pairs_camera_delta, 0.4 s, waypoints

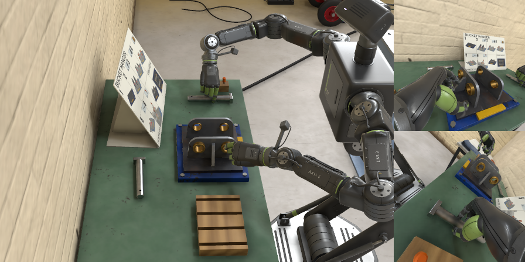R 66 -134 2149, -4 80 60, 6 60 -80, 9, tips 15 29 124, 15 61 126, 7 44 70, -10 40 62, -21 39 56. L 132 62 1739, -23 7 97, 96 19 21, 31, tips 15 -15 124, 15 -79 125, 6 -44 74, -10 -40 66, -22 -39 59. Base. Camera 2072, 3 -79 -61

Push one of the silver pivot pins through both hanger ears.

R: position x=+0 y=-4 z=-2 rotation rx=+0.2 ry=+0.0 rz=+0.0 grip=-9 thumb thumb_x=+2 thumb_y=+25 thumb_z=-9 index index_x=+5 index_y=-26 index_z=-11 middle middle_x=+0 middle_y=+0 middle_z=-4 ring ring_x=+0 ring_y=+0 ring_z=-4 little little_x=+0 little_y=+0 little_z=-2 | L: position x=+0 y=+0 z=+0 grip=-1 thumb thumb_x=+0 thumb_y=+1 thumb_z=+0 index index_x=+0 index_y=+0 index_z=+0 middle middle_x=+0 middle_y=+0 middle_z=+0 ring ring_x=+0 ring_y=+0 ring_z=+0 little little_x=+0 little_y=+0 little_z=-1 | base forward=+0 left=+0 turn_left=+0.0
